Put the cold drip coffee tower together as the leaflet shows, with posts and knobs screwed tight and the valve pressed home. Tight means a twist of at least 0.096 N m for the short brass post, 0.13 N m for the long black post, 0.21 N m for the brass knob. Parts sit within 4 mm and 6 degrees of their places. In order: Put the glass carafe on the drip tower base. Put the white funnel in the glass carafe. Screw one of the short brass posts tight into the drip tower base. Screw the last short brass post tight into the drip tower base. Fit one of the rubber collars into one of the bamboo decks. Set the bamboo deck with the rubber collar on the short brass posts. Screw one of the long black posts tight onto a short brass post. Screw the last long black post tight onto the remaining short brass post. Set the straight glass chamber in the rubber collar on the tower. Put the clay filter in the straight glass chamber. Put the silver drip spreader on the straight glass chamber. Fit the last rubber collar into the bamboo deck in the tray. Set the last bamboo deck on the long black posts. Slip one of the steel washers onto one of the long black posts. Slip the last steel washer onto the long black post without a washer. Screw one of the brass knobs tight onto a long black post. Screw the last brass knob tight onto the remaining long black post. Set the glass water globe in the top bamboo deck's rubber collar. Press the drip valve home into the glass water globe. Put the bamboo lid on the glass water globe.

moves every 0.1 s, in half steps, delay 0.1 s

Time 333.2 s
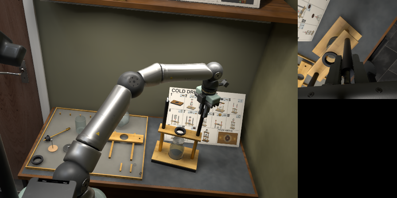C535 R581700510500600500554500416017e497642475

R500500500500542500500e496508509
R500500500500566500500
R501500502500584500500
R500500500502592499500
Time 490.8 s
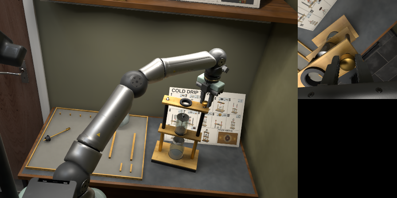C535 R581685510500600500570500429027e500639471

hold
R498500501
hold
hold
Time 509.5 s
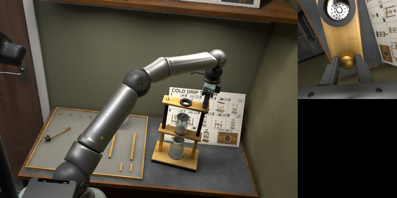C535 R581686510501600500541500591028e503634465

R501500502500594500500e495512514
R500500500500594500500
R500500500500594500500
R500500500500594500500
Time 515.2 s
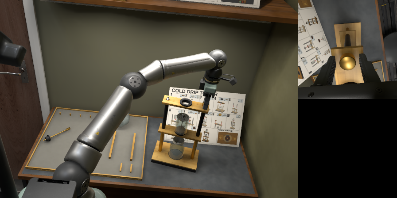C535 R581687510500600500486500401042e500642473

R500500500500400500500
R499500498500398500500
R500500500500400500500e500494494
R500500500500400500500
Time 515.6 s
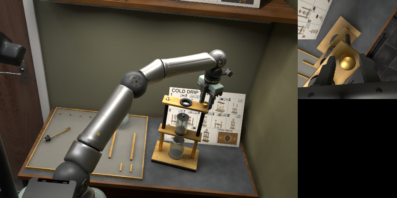C535 R581687510499600500559500420042e500639472

R500500500499400498500
R500498500500400500500
R498500501500400500500
R500500500500400500500e502494493
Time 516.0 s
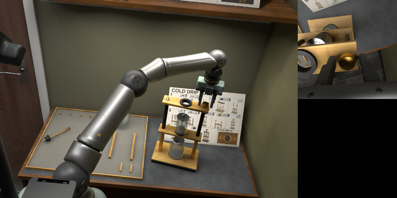C535 R581686510500600500596500474042e501637470

R500500500500400500500
R501502502500400500500
R500500500500400500500
R500498500500400500500
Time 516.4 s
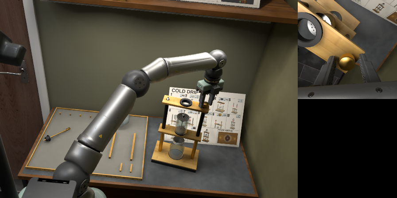C535 R581687510500600500583500556042e502636468

R500500500500400500500e502494491
R500500500502400499500
R500500500502410499500
R502498499500432500500
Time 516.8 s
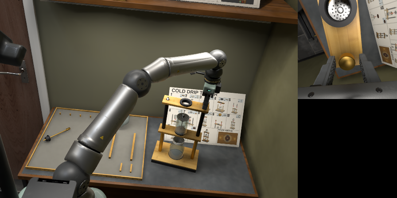C535 R581687510500600500520500598042e503634465

R500500500500458500500
R500502500500482500500
hold
hold
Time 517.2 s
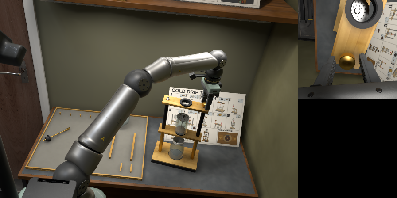C535 R581686510500600500485500599042e504633464

hold
hold
R500500500500500500493
hold
hold
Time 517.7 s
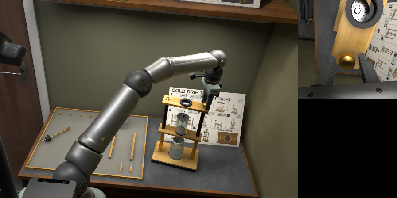C535 R581687510500600500485500599035e504633464

R500500500500500500493
hold
R500500500500500500493
hold
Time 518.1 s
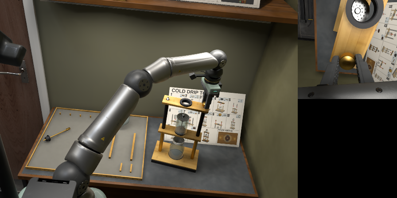C535 R581687510500600500485500599028e504633464

R500500500500500500493
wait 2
R500500500500520500500
R500500500500544500500
R500500500500566500500e491508513
R500500500500584500500
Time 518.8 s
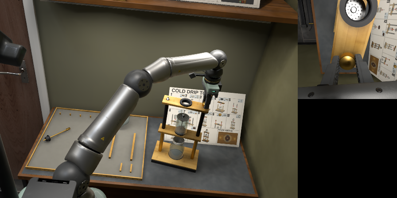C535 R581687510500600500501500600027e504633464

R501500502500592500500
R500500500500594500500
R500500500500594500500
R500500500500594500500
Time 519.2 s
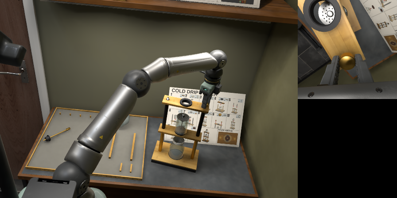C535 R581687510500600500564500577027e502635467

R501500502500594500500e493512514
R501500502500594500500
R501500502500594500500
R500500500500594500500
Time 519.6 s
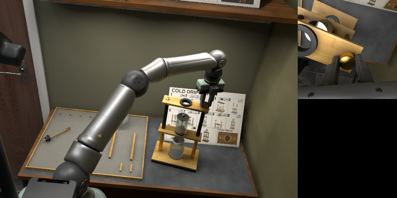C535 R581687510500600500599500516027e501637469

R500500500500594500500
R500500500500594500500e497514513
R500500500500594500500
R501500502500590500500
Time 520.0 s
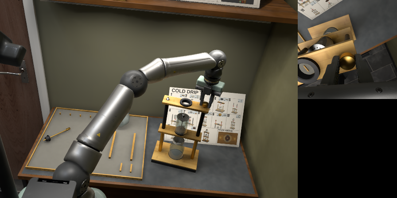C535 R581687510500600500585500447027e500639471

R500500500501574502500
R501500502500554500500
R501500502500528500500
R500500500500508500500
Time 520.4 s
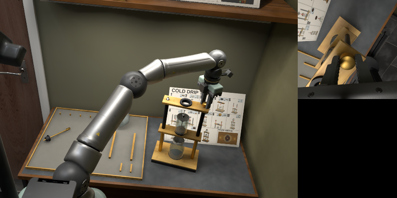C535 R581687510500600500543500410027e500640472

hold
hold
R500500500500520500500
R500500500500544500500
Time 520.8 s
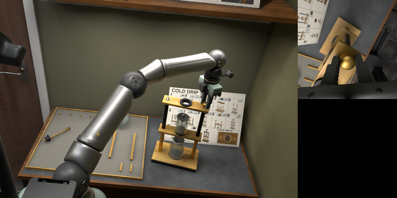C535 R581687510500600500540500408027e500640472

R500500500500566500500e498510509
R500500500500584500500
R501500502500592500500
R500500500500594500500
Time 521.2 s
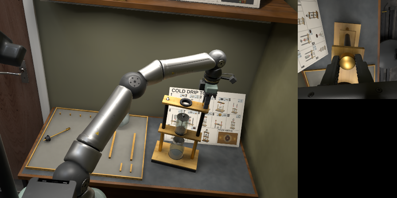C535 R581687510500600500484500401027e499642474

R500500500500594500500e498512509
R500500500500594500500
R500500500500594500500
R502500499500594500500
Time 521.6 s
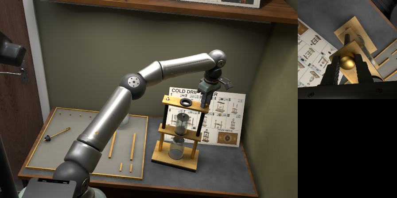C535 R581687510500600500423500436027e499644475

R500500500500594500500e500512508
R500500500500594500500
R500500500500594500500
R500500500500594500500
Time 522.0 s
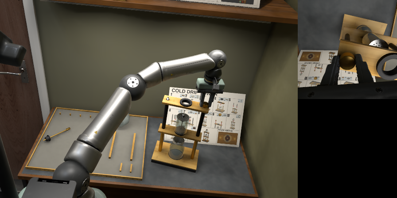C535 R581687510500600501400500502027e499646477

R500500500500594500500e498512509
R500500500500590500500
R500500500500574500500
R499500498500554500500
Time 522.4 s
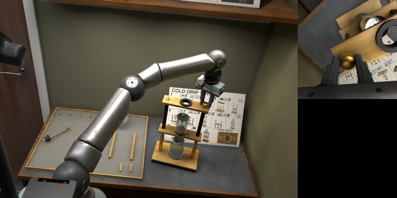C535 R581687510500600501424500565027e499648478

R500500500500528500500
R500500500500508500500
hold
hold
R498500501500500500515
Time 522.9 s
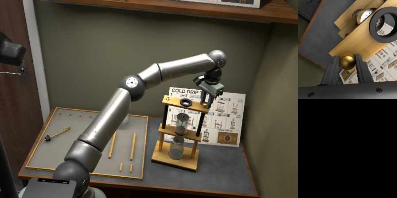C535 R581687510501600501438500578027e499648478

hold
R500500500
hold
R502500499500496500500
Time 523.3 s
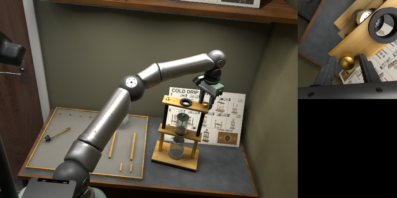C535 R581687510501600501438500578042e498648478

R500500500500478500500
R500500500500456500500
R500500500500432500500e501500498
R500500500500410500500
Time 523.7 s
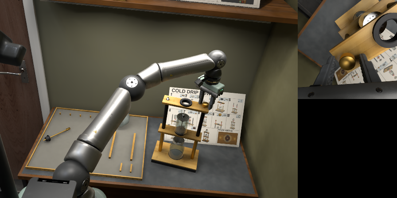C535 R581687510500600501429500570042e499648478

R500500500500402500500
R500498500500400500500
R498500501500398500500e499492498
R498500501500400500500
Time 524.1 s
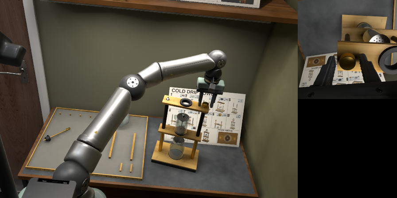C535 R581687510500600501400500501042e499646476

R500500500500400500500
R501500498500400500500
R499500498500400500500e499494496
R500500500500400500500
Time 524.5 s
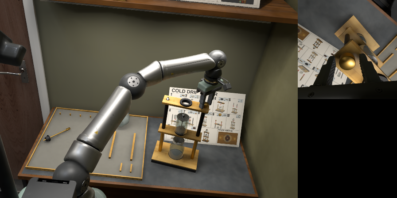C535 R581687510500600500428500431042e499644475

R500500500500400500500
R500500500500400500500
R500500500500400500500
R500500500500400500500e500492494
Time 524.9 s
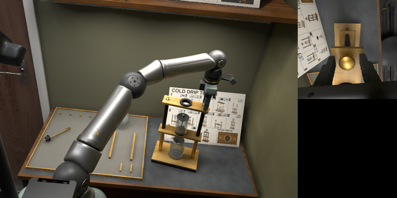C535 R581687510499600500496500400042e499641474

R500500500500400500500
R498500501500400500500
R500498500500400500500
R499498498500400500500e502494493
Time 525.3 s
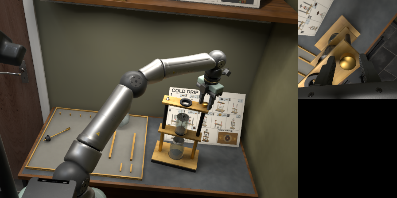C535 R581687510499600500566500425042e500639472

R500502500500400500500
R501502502500400500500
R502498499500398500500
R500498500500400500500
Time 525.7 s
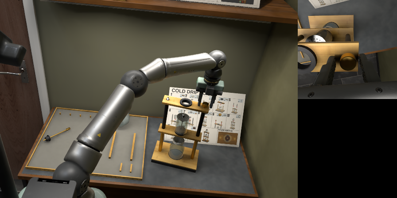C535 R581687510499600500599501483042e501637470

R498500501502400499500e498492494
R500500500502400499500
R500500500499400498500
R502500499499400498500
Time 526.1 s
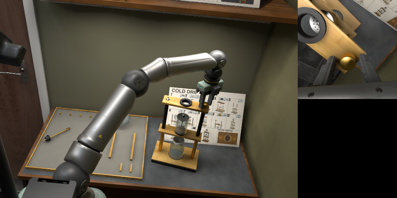C535 R581687510500600500577500564042e501636468

R500500500500400500500
R500500500500404500500
R500500500500422500500
R498500501500444500500e502498499
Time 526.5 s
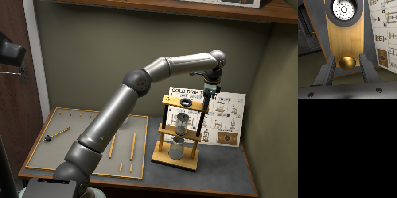C535 R581687510501600500512500599042e503633464

R500500500500470500500
R500500500500490500500
hold
hold
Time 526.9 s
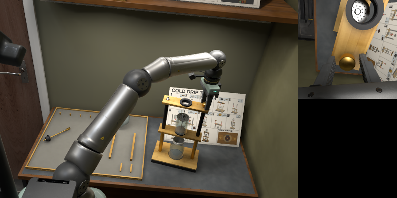C535 R581687510501600500485500599042e503633464

R500500500500500500493
hold
R500500500500500500493
hold
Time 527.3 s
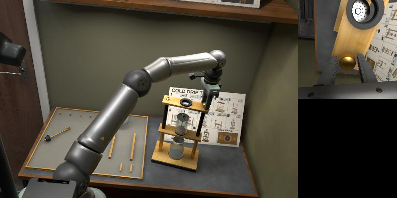C535 R581687510500600500485500599035e503633464

R500500500500502500493
hold
R500500500500500500500
hold
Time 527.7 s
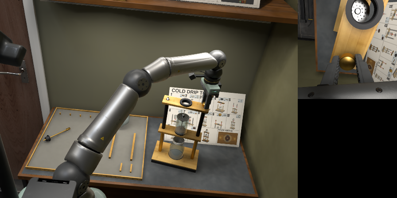C535 R581687510500600500485500599027e503633464

R500500500500500500493
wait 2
R500500500500520500500
R500500500500544500500
R500500500500566500500
R500500500500584500500
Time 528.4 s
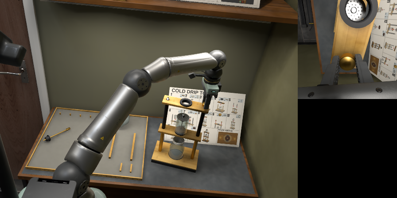C535 R581687510500600500501500600027e503633464

R500500500500592500500
R500500500500594500500e491510515
R500500500500594500500
R500500500500594500500
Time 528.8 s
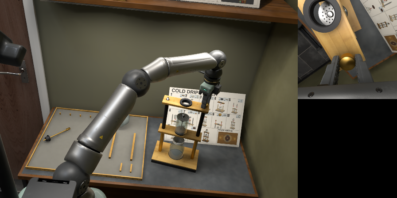C535 R581687510500600500564500577027e502635467

R499500498500594500500
R500500500500594500500
R500500500500594500500e495512514
R499500498500594500500
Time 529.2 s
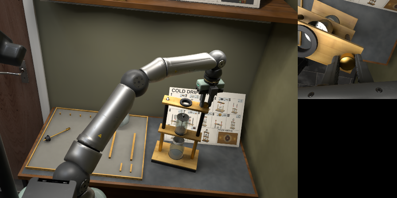C535 R581687510500600500599500516027e501636469

R499500498500594500500
R499500498500594500500
R500500500500594500500e497514511
R500500500500590500500
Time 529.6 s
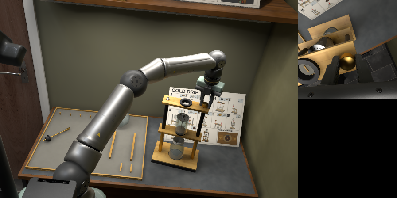C535 R581687510500600500585500447027e500638471

R499500498500574500500
R498500499500552500500
R498500501500528500500
R498500501501510502500
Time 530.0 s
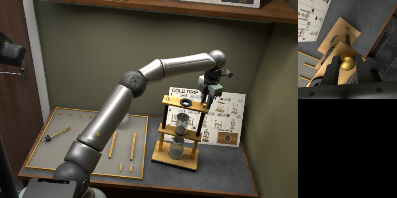C535 R581687510500600500544500410027e499640473

hold
hold
R498500501500518500500
R498500501500542500500
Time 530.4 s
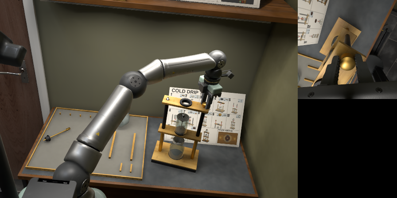C535 R581687510500600500540500408027e499640473

R498500501500566500500
R498500501500584500500e497512511
R498500501500594500500
R498500501500596500500
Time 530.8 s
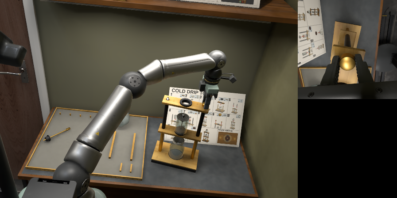C535 R581687510500600500494500400027e499642474

R498500501501594502500
R500500500501594502500e501512510
R500500500500594500500
R498500501500594500500
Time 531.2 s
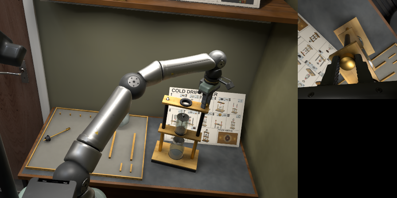C535 R581687510500600501429500429027e499644476

R498500501500594500500
R498500501500594500500e500514506
R498500501500594500500
R498500501500594500500
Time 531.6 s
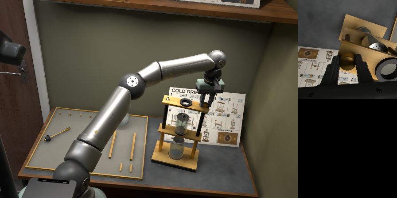C535 R581687510500600501400500494027e498646477

R500500500500594500500
R500502500500590500500e502512506
R500500500500574500500
R500500500500554500500
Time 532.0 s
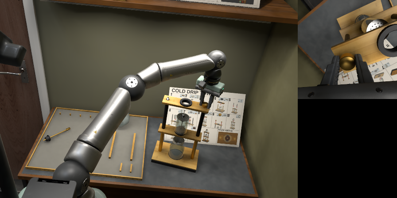C535 R581687510501600500420500560027e498648478

R500500500500528500500
hold
hold
R500500500500500500515
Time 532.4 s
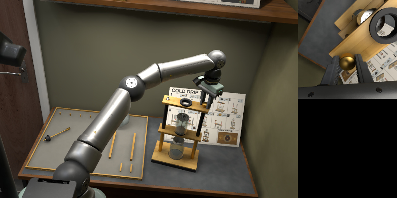C535 R581687510501600500437500578027e498649478

hold
hold
hold
R500500500500496500500
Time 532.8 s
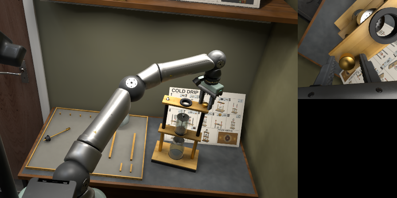C535 R581687510501600500438500578042e498649478

R499500498500480500500
R499500498500456500500
R500500500500430500500e500498500
R501500502500410500500
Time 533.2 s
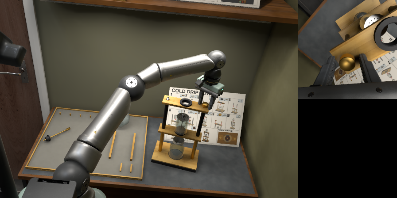C535 R581687510500600500421500561042e498648478

R501500502500402500500
R500500500500400500500
R499500498500400500500e501494496
R500500500500400500500
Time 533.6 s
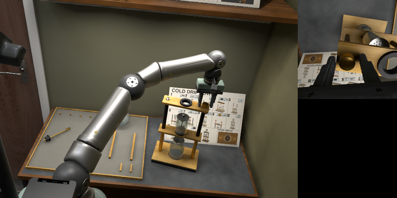C535 R581687510500600500400500491042e498646477

R500500500500400500500
R500498500500400500500
R500500500500400500500e501492496
R500500500500400500500
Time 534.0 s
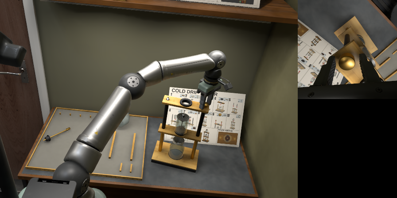C535 R581687510500600501435500424042e499644475

R500500500500400500500
R500500500500400500500
R500500500500400500500e501492496
R500500500500400500500
